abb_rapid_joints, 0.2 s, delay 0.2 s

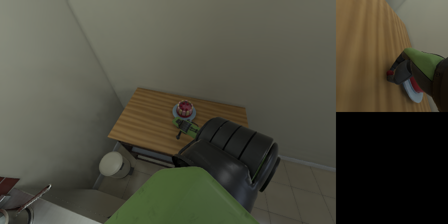R joints -21 30 92 -38 17, 356 -401 896, -2 -31 -95, 100 -7 0, 6, tips 15 32 124, 15 62 126, 6 44 67, -10 42 59. Torso joints 944. Base. Camera 103 -49 1689, 42 -40 -82, -68 -73 0
MoveAbsJ [-20.5,29.8,92.1,-37.8,17.2], vmax, fine, tool0;
g_MoveTo 5.6;
Set_thumb [14.9,32.1,124.5];
Set_index [15.5,61.7,125.9];
Set_middle [6.5,43.7,66.9];
Set_ring [-9.9,42.2,58.8];
Set_torso [944.2];
Set_base [0.0,0.0,0.0];

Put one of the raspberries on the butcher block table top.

MoveAbsJ [-20.4,29.6,91.9,-37.8,17.0], vmax, fine, tool0;
g_MoveTo 2.5;
Set_thumb [15.2,32.8,124.6];
Set_index [15.2,60.7,126.0];
Set_middle [6.5,43.7,67.9];
Set_ring [-9.8,42.4,59.5];
